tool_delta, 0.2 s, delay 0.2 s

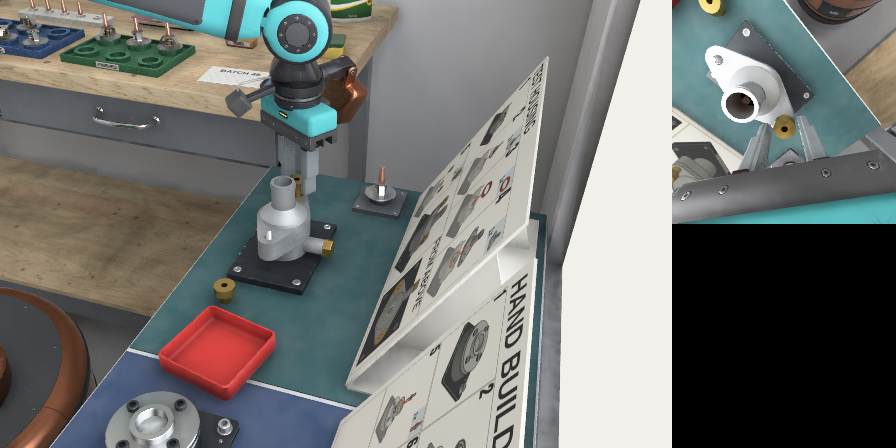R -42 473 785, -1 100 0, -66 0 75, 36. Camera 569, 1 57 82, 100 -3 0

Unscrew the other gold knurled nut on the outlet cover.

R500501501500500623500
